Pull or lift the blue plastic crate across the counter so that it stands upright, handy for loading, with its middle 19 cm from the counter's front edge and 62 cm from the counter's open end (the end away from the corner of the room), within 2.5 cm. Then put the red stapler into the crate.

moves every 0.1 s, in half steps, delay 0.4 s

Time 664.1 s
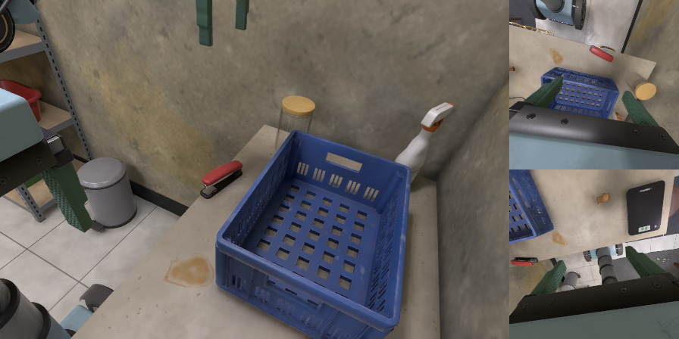C541 R460556275500600500456500410110e413527223 L491542384500600500544500590110e433502428

hold
L494510503500504500500
L485528510500512500500
L474550517500522500500
L465568521500530500500e483576541
L463570520500532500500e479574537
L466560515500530500500e472540525
L468556512500526500500e456488517
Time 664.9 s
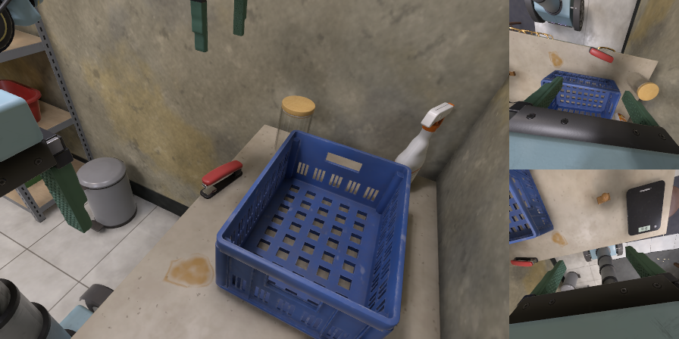C541 R460556275500600500456500410110e413527223 L487548386500600500552500586110e432510433

L469558514502526501500e448464510
L466566515502532501500e455472507
L471570511500536500494
L481566501500538500500
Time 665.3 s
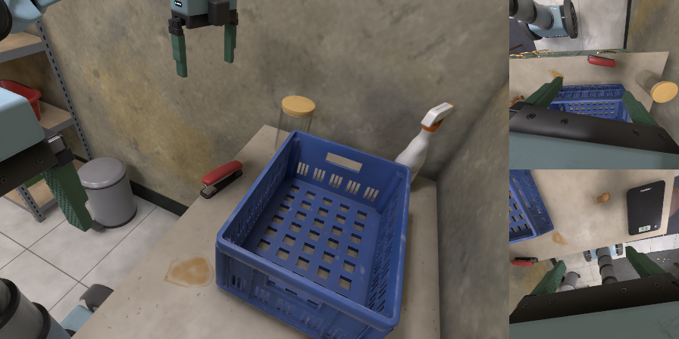C541 R460556275500600500456500410110e413527223 L481561389500600499568500573110e428520438

L493558492500538500496
L505552480500538500500
L517546470501536498496
L527540460501536498500
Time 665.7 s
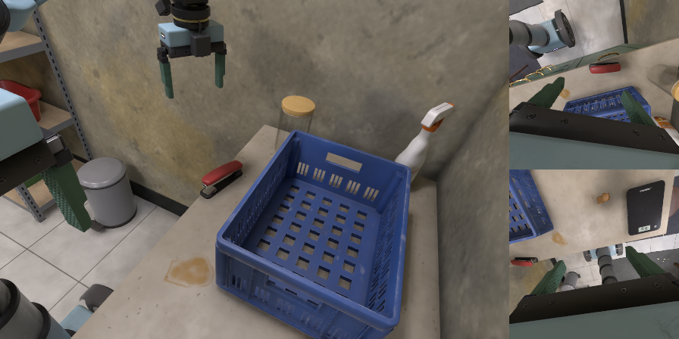C541 R460556275500600500456500410110e413527223 L474575392500600500584500554104e418514440

L539532451501538498496
L550524441501538498500
L558520434499536497496e581630454
L563518430499536497500
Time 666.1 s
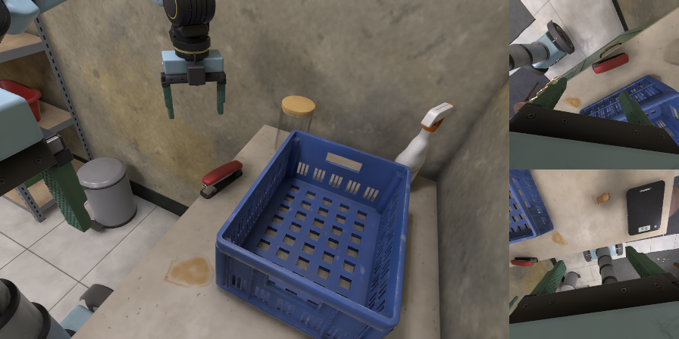C541 R460556275500600500456500410110e413527223 L476586387501600500596499527096e423520440

L565514426501538498495
L562516427501538498500e568564421
L561514429500536496497e558532427
L560514431500536496500e552520428
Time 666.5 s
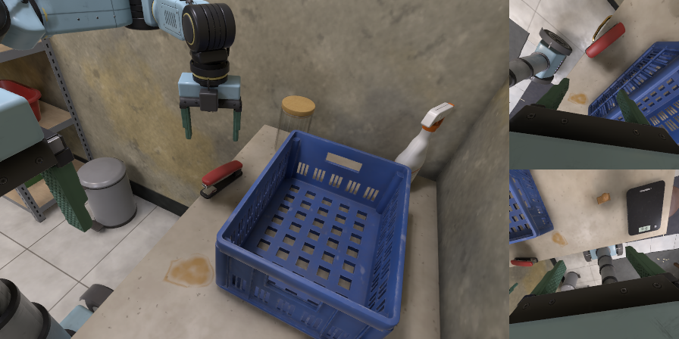C541 R460556275500600500456500410110e413527223 L488592373502600500600498499088e439544434

L552512440499530497500e542506441
L540508458499522497500e528496458
L524504477499512497500e516496477
L509502492
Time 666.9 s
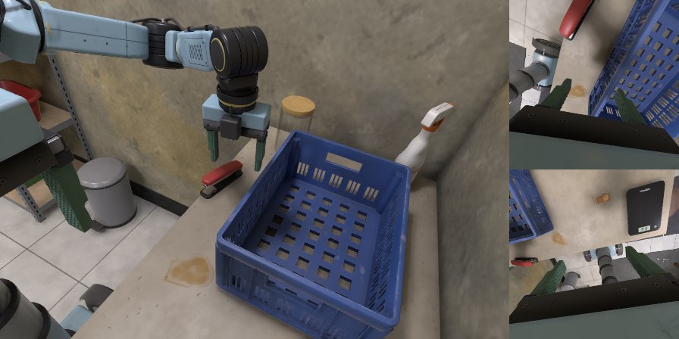C541 R460556275500600500456500410110e413527223 L503595355503600499594497467080e457561412

hold
L500498500500500500500
L500500500
hold
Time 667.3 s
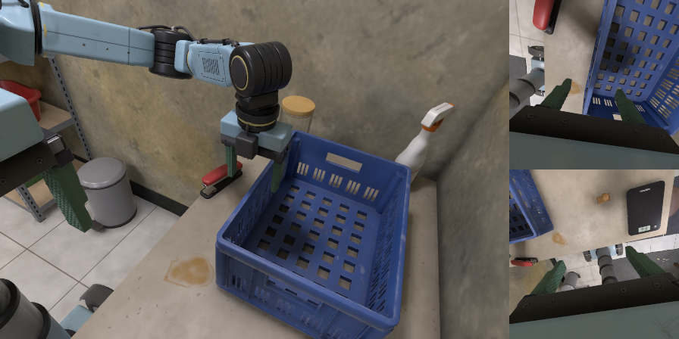C541 R460556275500600500456500410110e413527223 L508597349504600499590496457080e461561406

L499508502
L496522502
L496536502
L496546502
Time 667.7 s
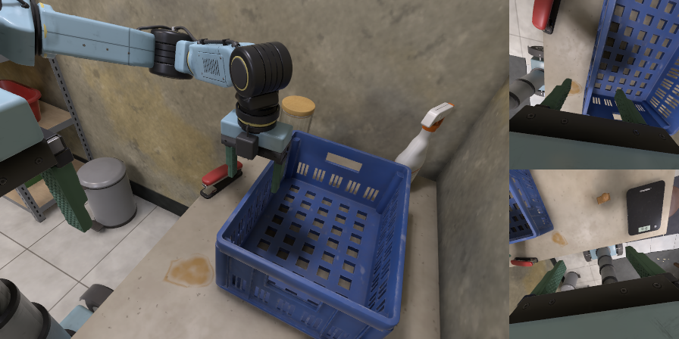C541 R460556275500600500456500410110e413527223 L509596348504600499590496457080e461560406

L499546502
L499544502
L500540500
L500534500
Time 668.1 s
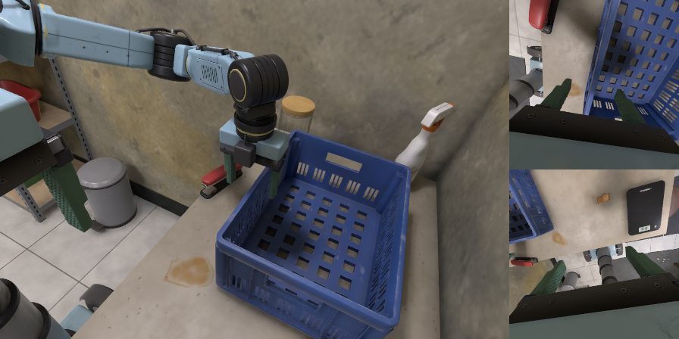C541 R460556275500600500456500410110e413527223 L508604349504600499590496457080e460563407

L500522500
hold
L500502500
L500500500498500499460
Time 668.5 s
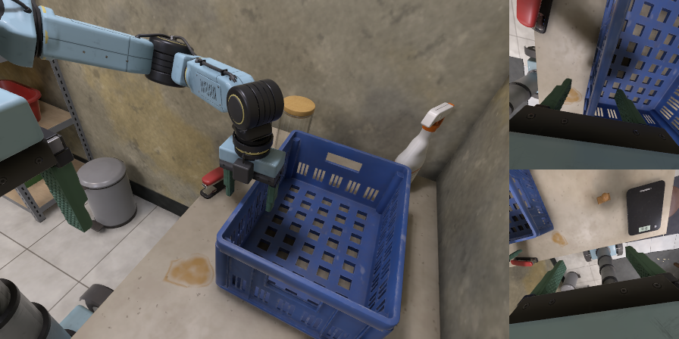C541 R460556275500600500456500410110e413527223 L508613349504600499590496457080e458566407

L500500500500500500460
L500500500500500500460
L500500500500500500460
L500500500500500500460
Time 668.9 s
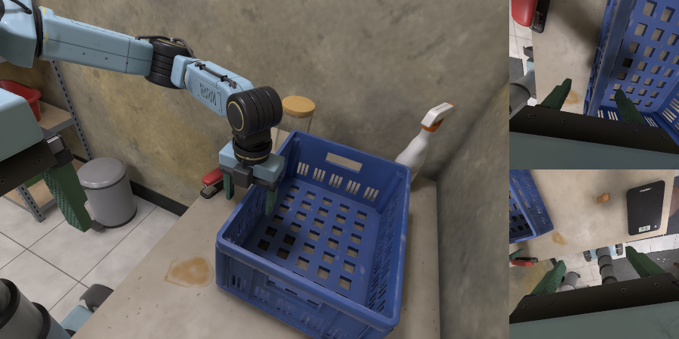C541 R460556275500600500456500410110e413527223 L508614349504600499590496457080e458566407

L500500500500500500470
hold
hold
L500500500500500500500
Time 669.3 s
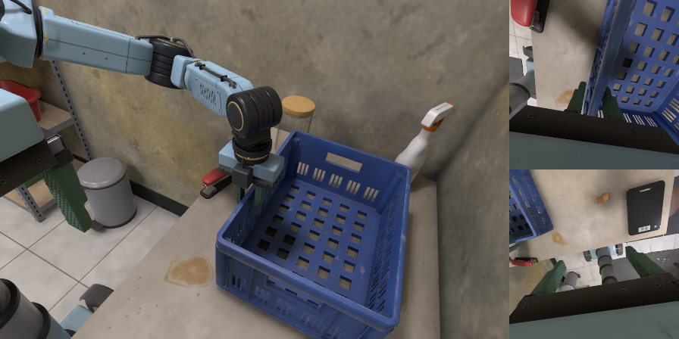C541 R460556275500600500456500410110e413527223 L508614349504600498590496457023e458566407

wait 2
L486500492
L473500482
L459500475
L450500467
L439500461
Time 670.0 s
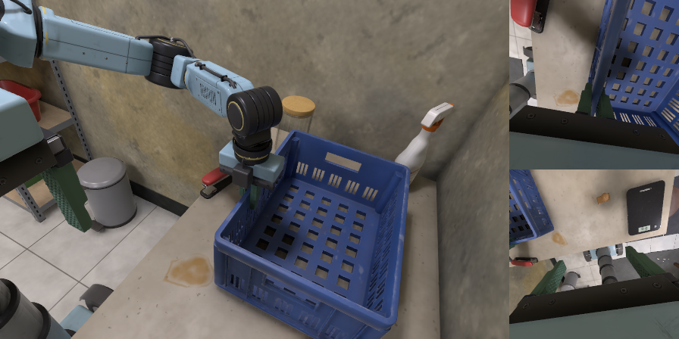C541 R460556275500600500456500410110e413527223 L508614349504600498590496456010e458566407

L432498454
L428498452
L425498453
L425498453
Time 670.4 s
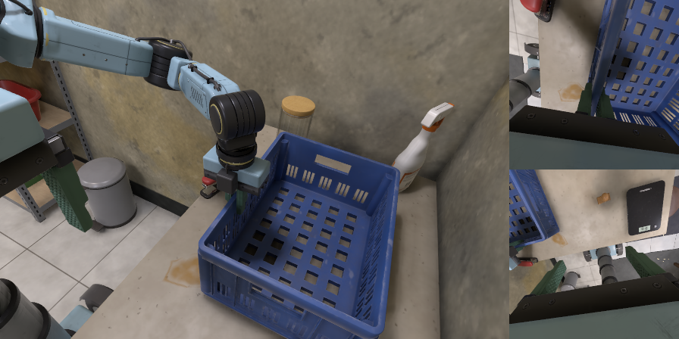C541 R460556275500600500456500410110e413527223 L498614343504600498590496458010e457568407

L426498451
L428498452e510514471
L431498456e514500471
L441498462e513500473
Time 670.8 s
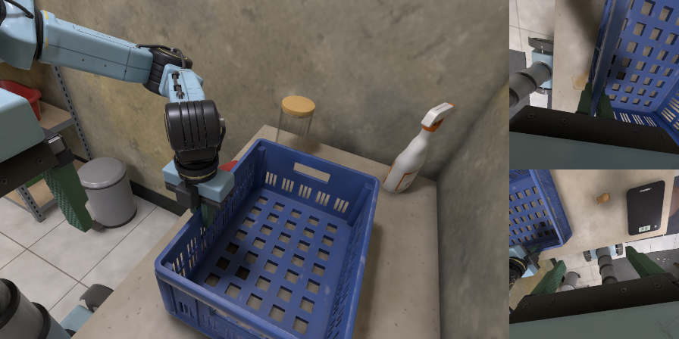C541 R460556275500600500456500410110e413527223 L482614333504600499591496458010e458572403

L452498471e512500475
L464498478e511496481
L475498483e510494487
L487498490
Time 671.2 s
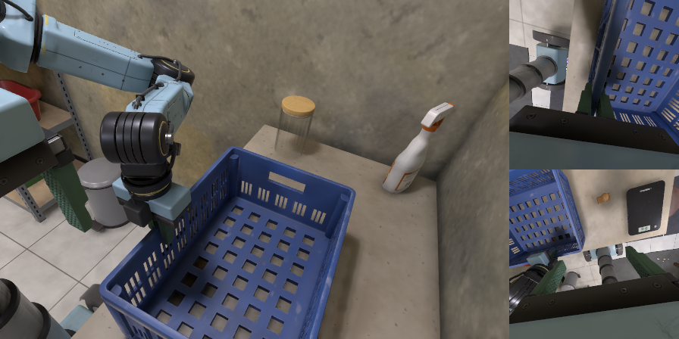C541 R460556275500600500456500410110e413527223 L468614325504600499590496458010e459574398

hold
hold
hold
hold
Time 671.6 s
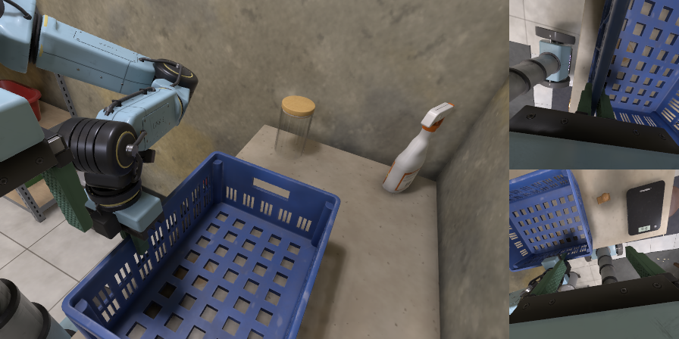C541 R460556275500600500456500410110e413527223 L460614320504600499590496457010e462573393

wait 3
L498496499499502502540
L501496498499502502540
L500498500498502499537
hold
L500502500500500500500
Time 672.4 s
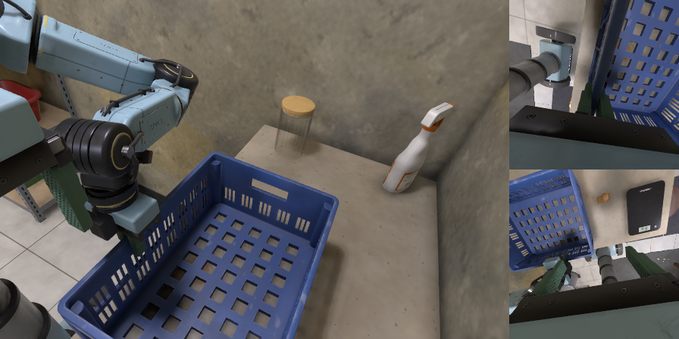C541 R460556275500600500456500410110e413527223 L459614319504600499590496457011e462573393

hold
L500500500
hold
L500488500
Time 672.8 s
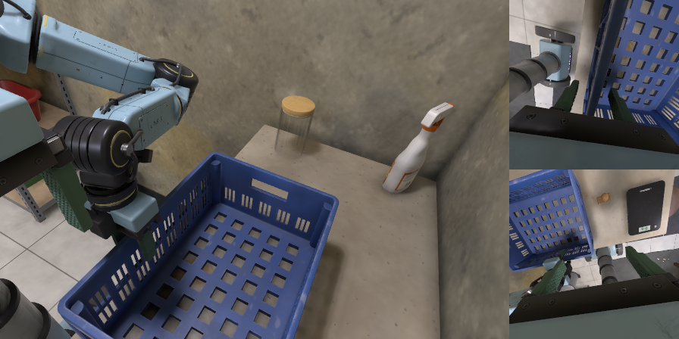C541 R460556275500600500456500410110e413527223 L459613319504600498590495456055e462573393

L500468500e515470497
L506450513e522440515
L518438538502504501500e511428541
L527448566501506503506e489440568
L535472589501508503500
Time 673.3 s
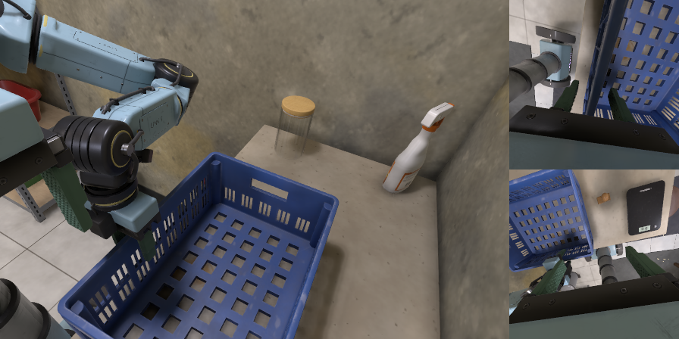C541 R460556275500600500456500410110e413527223 L459612319504600498590496456055e462573393

L539490598501510503512
L540492599500510500500
L540494599502508501507
L540494599502508501500
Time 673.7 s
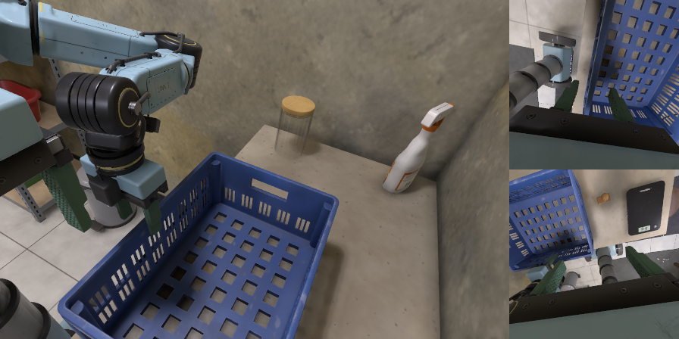C541 R460556275500600500456500410110e413527223 L463601327504600498589496454057e464559401

L540496599502510501508
L540496599502510501500
L540496599502508501507
L540494599502508501500
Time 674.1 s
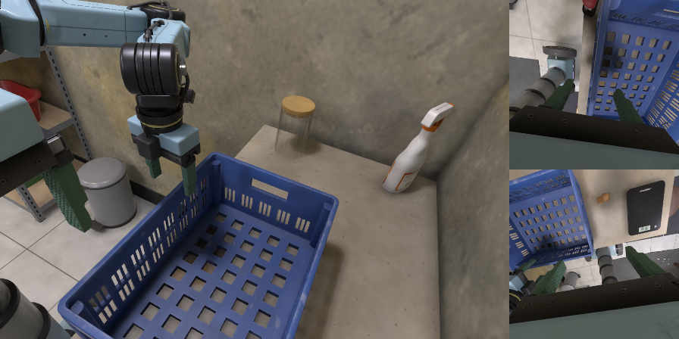C541 R460556275500600500456500410110e413527223 L472599349502600499585497448076e452551421

L540502599502510501508
L540518596502510501500
L534544582500508500506
L528572564500506500500
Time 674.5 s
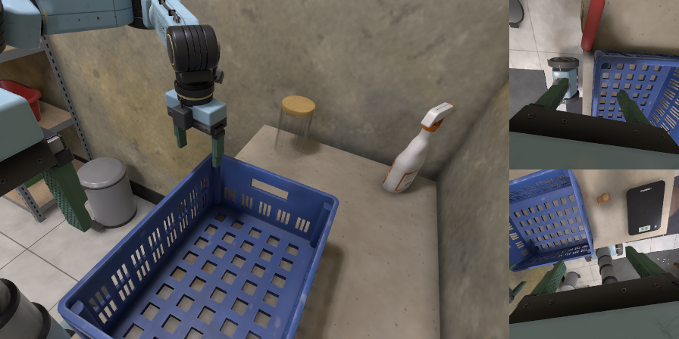C541 R460556275500600500456500410110e413527223 L481598371501600499581499442091e440542433

L522590547
L517596535503502499500
L513582526503504499500
L506558517
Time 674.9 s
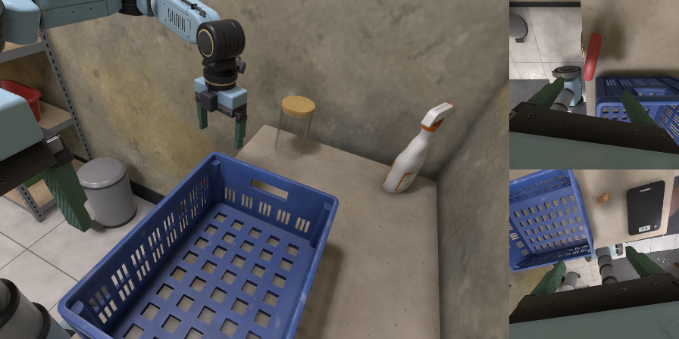C541 R460556275500600500456500410110e413527223 L490602391500600499577500437105e432536438

L504534509
L501514503
hold
L500500500
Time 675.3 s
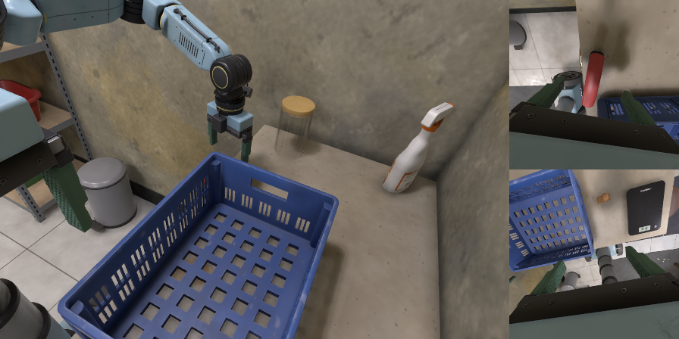C541 R460556275500600500456500410110e413527223 L494623400500600500575501434105e435541436

hold
hold
hold
hold
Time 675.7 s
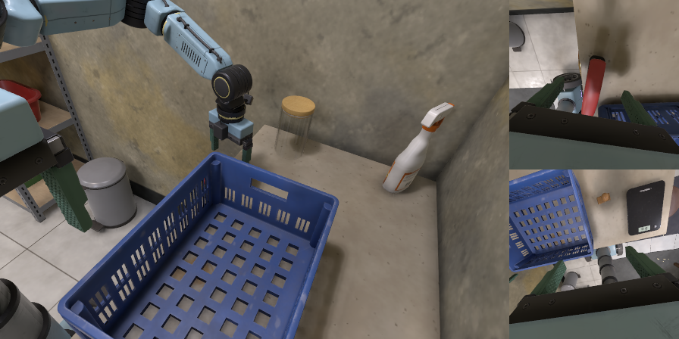C541 R460556275500600500456500410110e413527223 L494626401500600501575500434105e435542436

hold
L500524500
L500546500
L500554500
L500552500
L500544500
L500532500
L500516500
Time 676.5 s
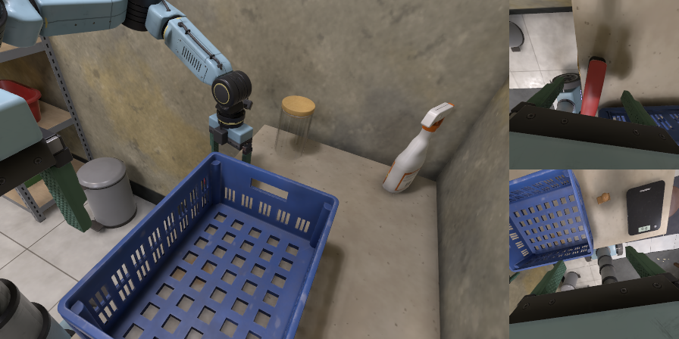C541 R460556275500600500456500410110e413527223 L494631401500600501575501434105e437544435

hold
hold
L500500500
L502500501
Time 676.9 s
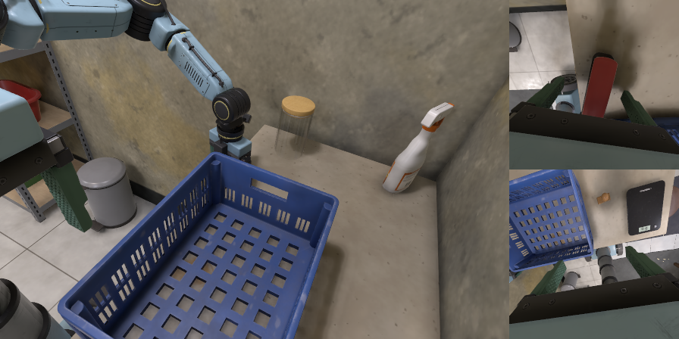C541 R460556275500600500456500410110e413527223 L494641401500600501575500434105e439548433

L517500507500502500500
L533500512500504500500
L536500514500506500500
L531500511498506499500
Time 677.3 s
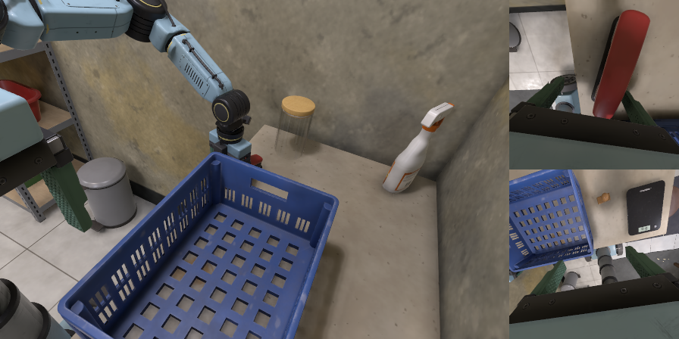C541 R460556275500600500456500410110e413527223 L494641401500600501575500434105e439548433

L517500507
L505500503
hold
L500500500500500500460
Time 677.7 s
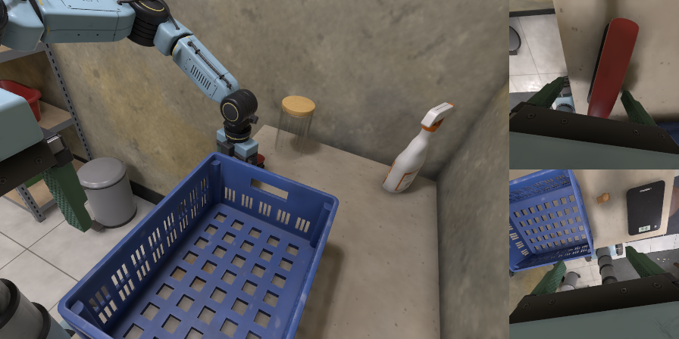C541 R460556275500600500456500410110e413527223 L500641403500600501573501432105e441551431

L500500500500500500460
L500500500500500500460
L500500500500500500460
L500500500500500500460
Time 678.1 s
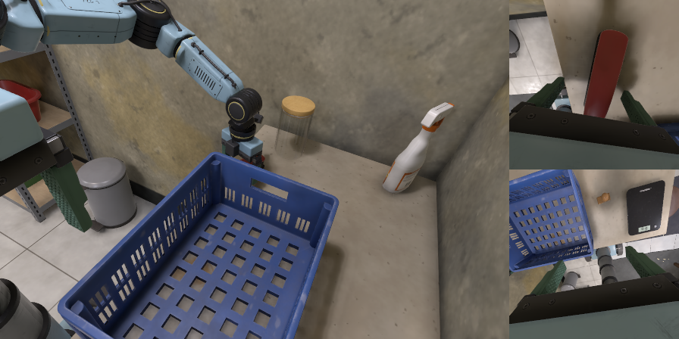C541 R460556275500600500456500410110e413527223 L502641404500600500573500431105e442551431

L500500500500500500460
L500500500502500501460
L500500500500500500490
L500498500500500500490
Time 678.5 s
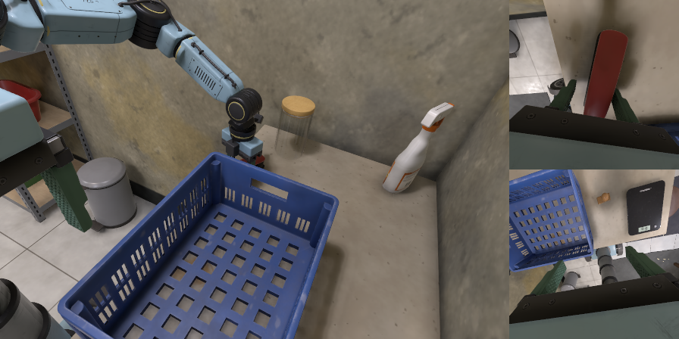C541 R460556275500600500456500410110e413527223 L502641404500600500572500431050e442551431

L500486500500500500490
L500470500
L500456500
L500448500
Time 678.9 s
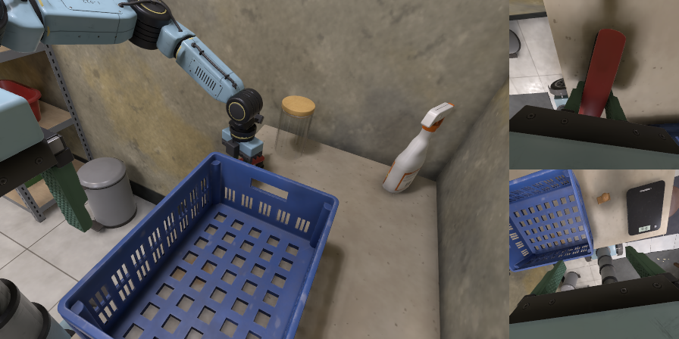C541 R460556275500600500456500410110e413527223 L502641404500600500572500431036e442551431

L502454501
L502470501
L500486500
L501494498
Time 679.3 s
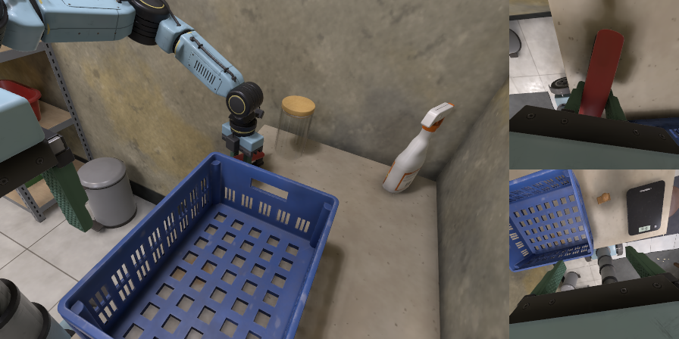C541 R460556275500600500456500410110e413527223 L502634404500600500572500431036e440548433

hold
hold
L500476500
L500450500
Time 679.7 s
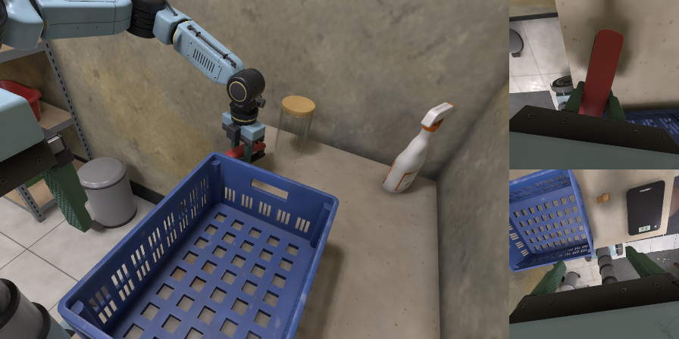C541 R460556275500600500456500410110e413527223 L502629404500600500572500431036e439546433

L500422500
L498404499
L499392497
L499392490
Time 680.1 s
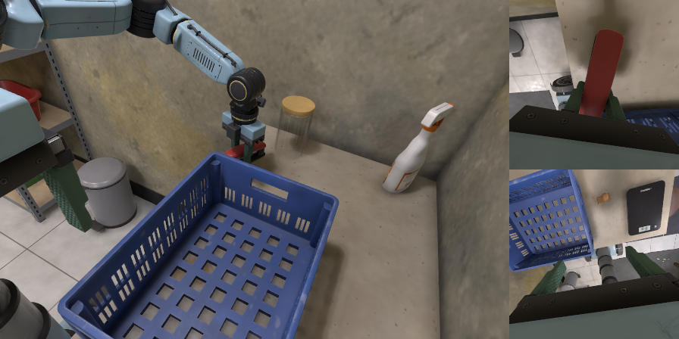C541 R461556275500600500456500410110e413527223 L502627404500600500572500431036e439545434

L499398469
L498410446
L498434423
L499456405e547518469
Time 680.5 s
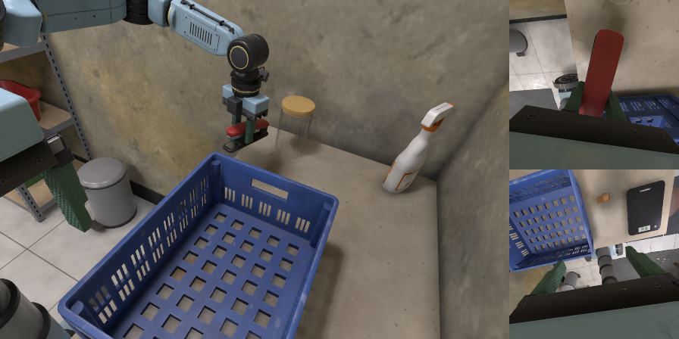C541 R460556275500600500456500410110e413527223 L502604403500600500572500431036e435539436

L497478395e553520459
L498494391e556522454
L496504390
L498502391
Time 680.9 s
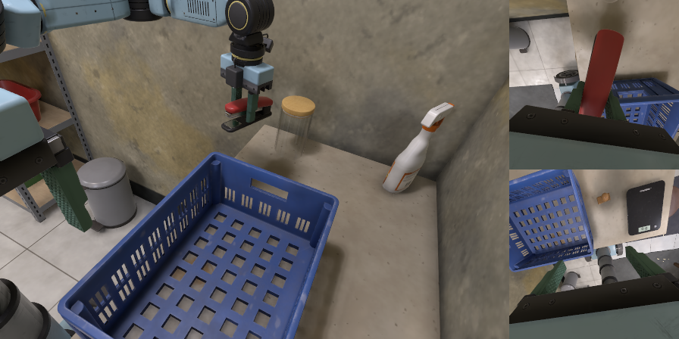C541 R460556275500600500456500410110e413527223 L502588393500600500573500431036e439540434

L498514393
L498530398
L497548408
L498566418
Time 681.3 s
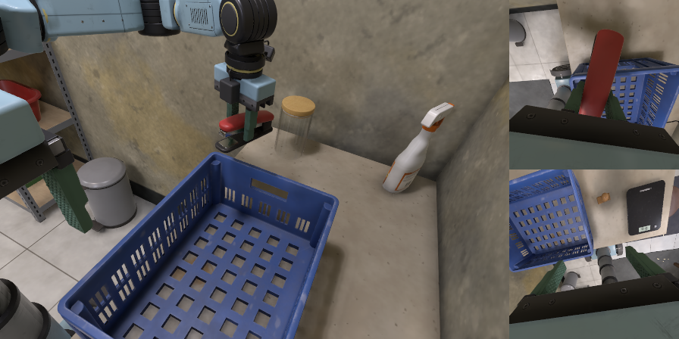C541 R460556275500600500456500410110e413527223 L501585366500600500572500431036e455547420

L498584435
L497594448
L499598458
L500598463
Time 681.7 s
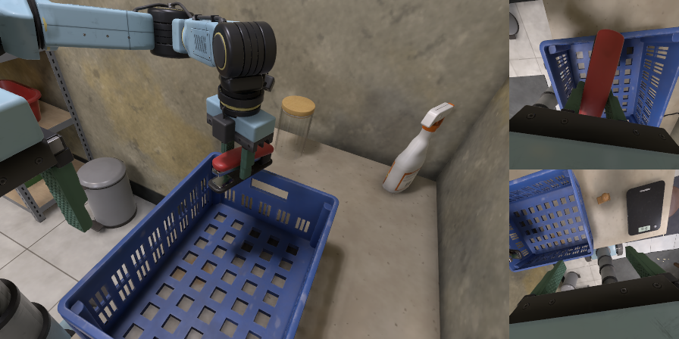C541 R460556275500600500456500410110e413527223 L500592347500600500573501431036e462552409

L500592472
L500584484
L500572496
L500558500
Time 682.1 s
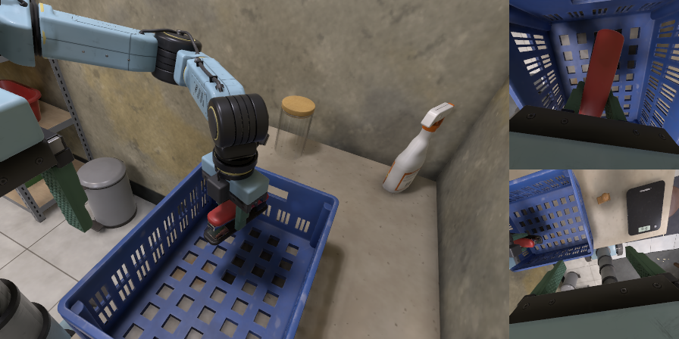C541 R460556275500600500456500410110e413527223 L499612334500600500572501431036e464561400

L501544503
L501530503
L500514500
hold
